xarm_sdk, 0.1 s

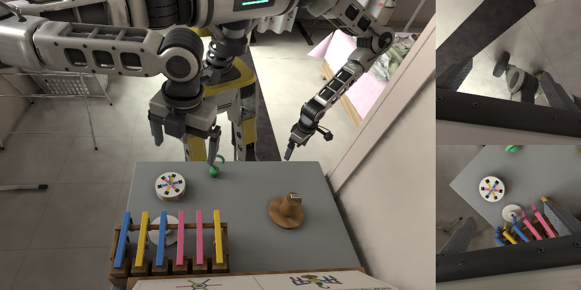R 310 -271 1001, 0 0 -100, 77 64 0, 110. L 219 249 642, 0 0 -100, 26 -97 0, 110. Base. Camera 632 -404 1405, -56 37 -74, 48 87 7
right.set_servo_cartesian([309.6, -271.3, 1000.9, 179.9, 0.1, 130.0])
right.set_gripper_position(850)
left.set_servo_cartesian([219.3, 248.7, 642.1, 180.0, 0.0, 15.0])
left.set_gripper_position(850)
base.move(0.0, 0.0, 0.0)

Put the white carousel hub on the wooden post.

right.set_servo_cartesian([309.1, -270.9, 1001.2, 180.0, 0.2, 130.0])
left.set_servo_cartesian([219.0, 249.8, 641.9, 179.9, 0.0, 15.0])
base.move(8.6, 0.1, -2.4)
